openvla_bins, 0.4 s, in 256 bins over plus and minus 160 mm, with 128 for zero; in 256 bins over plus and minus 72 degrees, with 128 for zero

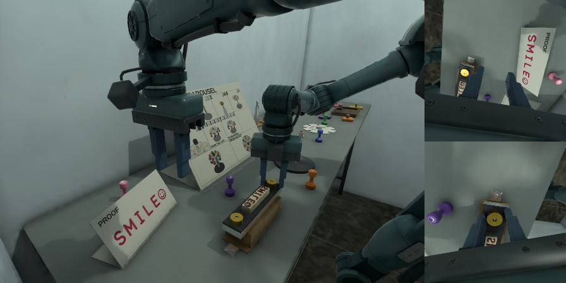R 153 101 552, 2 93 37, 96 9 -27, 33. L -68 41 366, 2 93 37, -83 -19 53, 40. Base. Camera 374, -2 -93 -37

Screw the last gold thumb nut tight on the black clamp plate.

128 127 127 127 68 104 78 128 128 128 128 128 128 92 128 128 128
